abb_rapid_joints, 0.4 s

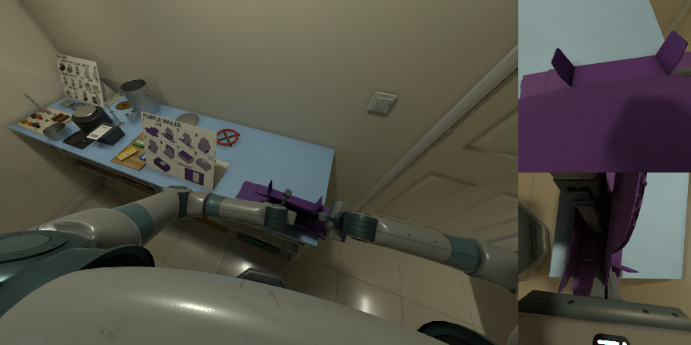R joints 43 52 -89 129 18 -64 6, 456 -174 53, 44 24 -87, 90 -18 40, 3. L joints 37 19 -87 114 7 -91 80, 467 -15 19, 51 -8 -86, -16 -99 0, 104. Torso joints 869. Base. Head 12 54. Camera 121 15 765, 58 12 -81, 21 -98 0
T_ROB_R: MoveAbsJ [42.8,51.8,-89.0,129.1,18.2,-64.4,6.3], vmax, fine, tool0;
T_ROB_R: g_MoveTo 2.6;
T_ROB_L: MoveAbsJ [37.2,18.5,-87.4,113.6,7.3,-90.6,80.3], vmax, fine, tool0;
T_ROB_L: g_MoveTo 103.9;
Set_torso [869.3];
Set_base [0.0,0.0,0.0];
Set_head [12.0,53.9];

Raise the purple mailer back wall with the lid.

T_ROB_R: MoveAbsJ [50.1,52.9,-89.1,128.7,30.8,-63.5,2.5], vmax, fine, tool0;
T_ROB_R: g_MoveTo 0.0;
T_ROB_L: MoveAbsJ [37.2,18.5,-87.5,112.8,8.3,-89.7,79.8], vmax, fine, tool0;
Set_torso [867.6];
Set_base [0.0,0.1,0.0];
Set_head [11.8,53.9];
